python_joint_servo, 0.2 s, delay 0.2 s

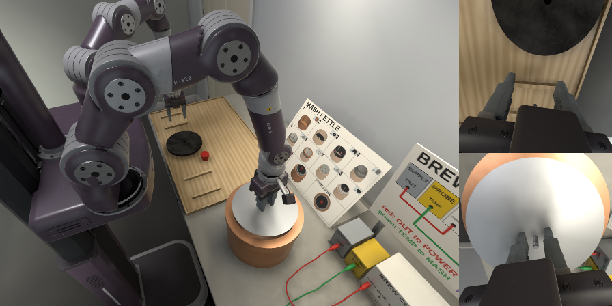R joints 8 33 33 96 -1 18 -107, 421 -241 197, 0 -1 -100, 98 18 0, 26. L joints 41 58 15 104 -3 3 -134, 319 418 105, -1 0 -100, -100 9 1, 60. Torso joints 927. Base. Camera 151 -585 819, 29 65 -70, 91 -40 0
right.servo_j([0.141, 0.573, 0.575, 1.675, -0.021, 0.316, -1.870])
right.gripper.move(0.026)
left.servo_j([0.724, 1.008, 0.267, 1.816, -0.045, 0.055, -2.339])
left.gripper.move(0.060)
torso.move(0.927)
base.move(0.000, 0.000, 0.000)

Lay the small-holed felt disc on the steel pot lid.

right.servo_j([0.139, 0.551, 0.571, 1.689, -0.020, 0.328, -1.868])
left.servo_j([0.725, 1.007, 0.267, 1.816, -0.043, 0.055, -2.340])
